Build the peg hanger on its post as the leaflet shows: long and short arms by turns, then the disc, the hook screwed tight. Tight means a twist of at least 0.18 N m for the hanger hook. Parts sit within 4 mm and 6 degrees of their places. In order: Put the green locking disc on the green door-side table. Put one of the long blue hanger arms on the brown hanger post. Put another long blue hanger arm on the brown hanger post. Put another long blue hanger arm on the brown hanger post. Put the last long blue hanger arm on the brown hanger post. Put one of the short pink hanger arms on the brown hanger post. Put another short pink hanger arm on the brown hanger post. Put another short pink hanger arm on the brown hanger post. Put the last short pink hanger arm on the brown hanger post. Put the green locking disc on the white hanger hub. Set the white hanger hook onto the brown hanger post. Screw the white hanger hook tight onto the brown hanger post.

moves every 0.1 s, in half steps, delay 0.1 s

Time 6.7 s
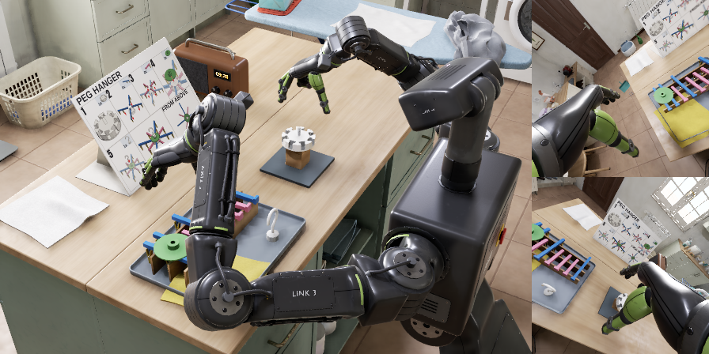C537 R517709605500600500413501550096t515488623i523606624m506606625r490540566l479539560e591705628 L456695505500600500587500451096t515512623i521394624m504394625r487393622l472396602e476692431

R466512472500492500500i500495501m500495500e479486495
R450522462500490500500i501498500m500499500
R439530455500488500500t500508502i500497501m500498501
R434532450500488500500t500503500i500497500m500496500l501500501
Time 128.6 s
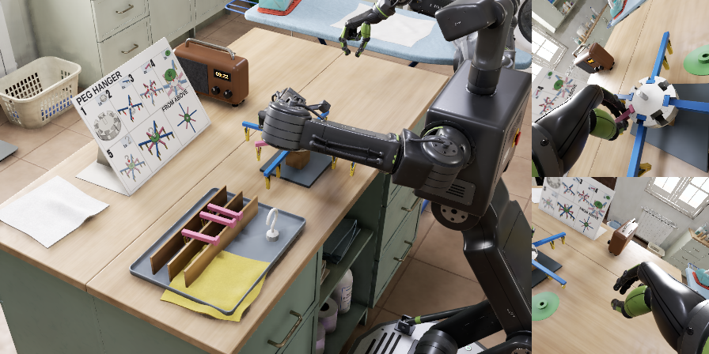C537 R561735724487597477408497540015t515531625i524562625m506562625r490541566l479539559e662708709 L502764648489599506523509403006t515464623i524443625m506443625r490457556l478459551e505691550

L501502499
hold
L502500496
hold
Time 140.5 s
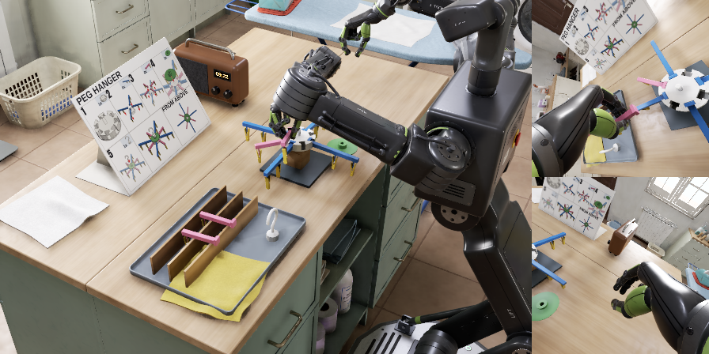C537 R561735724487597478408497540015t515531625i524562625m506562625r490541566l479539559e662708709 L511743625506597477596488475006t515464624i523442625m506443625r490457556l478459551e513674557

L526498528496464498500
L528498526496464498500
L528502526496464498500
L526506528497466497500
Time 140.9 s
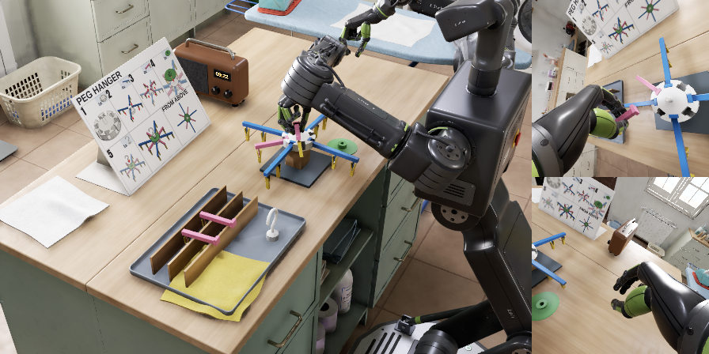C537 R561735724487597478408497540015t515531625i524562625m506562625r490541566l479539559e662708709 L517743632514596477599486503006t515464624i523442625m506443625r490457556l478459551e517675571

L522522523497470497500
L517538515497476497500e514526541
L510542505
L504538499501496499500
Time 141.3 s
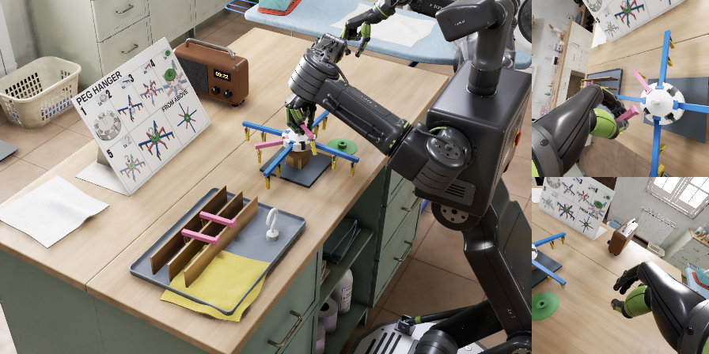C537 R561735724487597478408497540015t515531625i524562625m506562625r490541566l479539559e662708709 L521748638521595478595485526006t515464624i523442625m506443625r490457556l478459551e521680581

L499528496t502473488i498515494
L499516496
hold
hold
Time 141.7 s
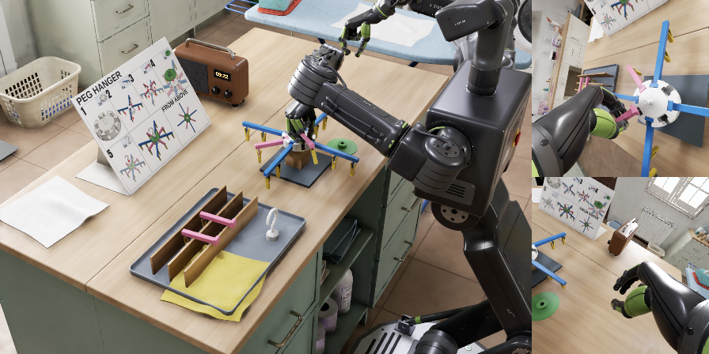C537 R561735724487597478408497540015t515531625i524562625m506562625r490541566l479539559e662708709 L522755638522595479595484528006t515464624i523442625m506443625r490457556l478459551e520683582

hold
L503500497497502506500
L504502496494504508500e507510513
L506502495496504507500
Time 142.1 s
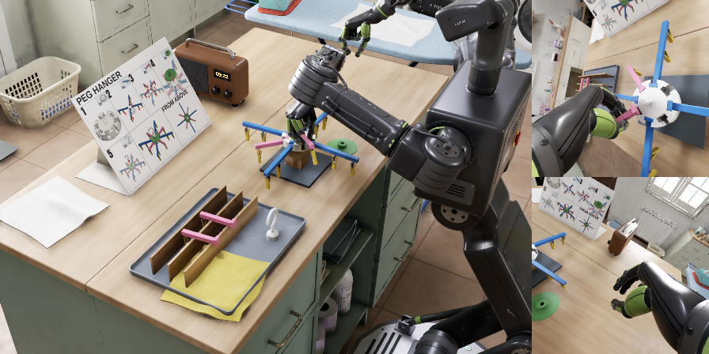C537 R561735724487597478408497540015t515531625i524562625m506562625r490541566l479539559e662708709 L522755638521595478595486527006t515464624i523442625m506443625r490457556l478459551e521683583

L504504493497502506500e500516508
hold
L500502494499500501500e496518504
hold
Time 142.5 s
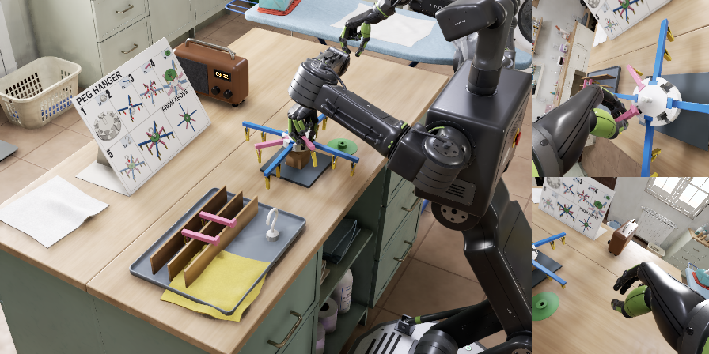C537 R561735724487597478408497540015t515531625i524562625m506562625r490541566l479539559e662708709 L522756637516595475596491526006t515464624i523442625m506443625r490457556l478459551e521686584

hold
hold
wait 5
L502498496503502500500
L500500497506504500500
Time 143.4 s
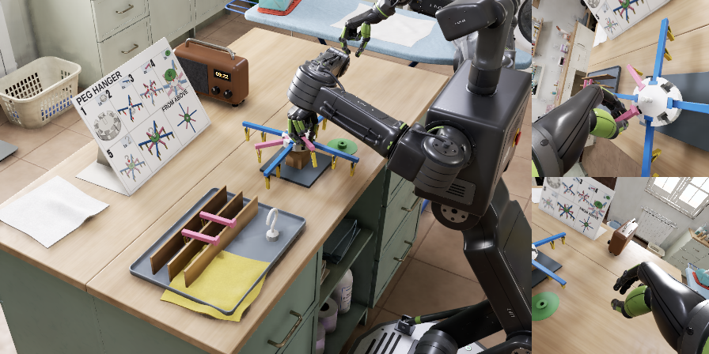C537 R561735724487597478408497540015t515531625i524562625m506562625r490541566l479539559e662707709 L522756637516595474596491526006t515464624i523442625m506443625r490457556l478459551e520687584

L500502497506502503500
L500504497
L500504497
hold
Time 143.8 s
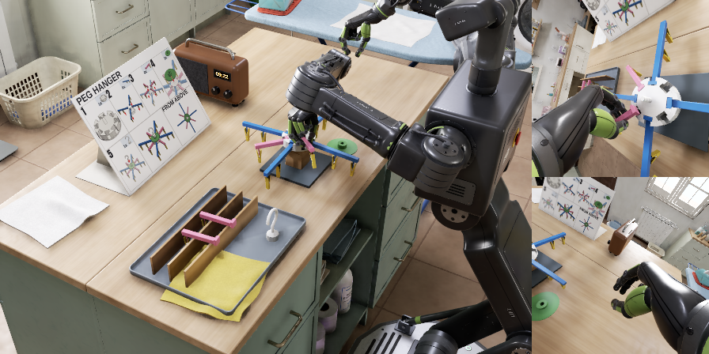C537 R561735724487597478408497540015t515531625i524562625m506562625r490541566l479539559e662707709 L522757637515596477597491524006t515464624i523442625m506443625r490457556l478459551e519687583

L500500497
L500500497
L499500499
L497500500
